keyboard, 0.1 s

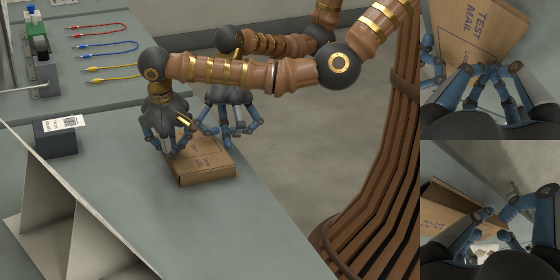R 18 816 1490, -4 93 -37, 34 -34 -88, 14, tips 0 0 179, 34 0 132, 0 34 132, -36 -2 135. L -134 789 1423, 5 96 29, -3 29 -96, 5, tips 0 12 177, 10 -1 177, 0 -13 177, -10 -1 177. Base. Camera 847, -2 47 88, 100 4 0

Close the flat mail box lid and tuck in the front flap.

R> a6 r17 w8 q2 j3 L> d3 r8 s5 i1 q1 j1 x5
